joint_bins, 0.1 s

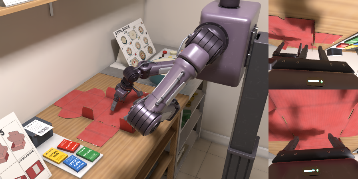R joints 23 8 -42 77 -20 -72 61, 548 -17 54, 37 0 -93, -1 100 0, 105. L joints 31 44 -101 115 61 -61 42, 411 118 102, 74 0 -67, -1 100 0, 36. Torso joints 908. Base. Camera -135 1123 885, 40 -78 -49, -88 -47 2

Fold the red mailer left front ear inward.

129 127 127 124 129 131 128 244 128 128 128 128 128 128 128 83 128 128 128 128
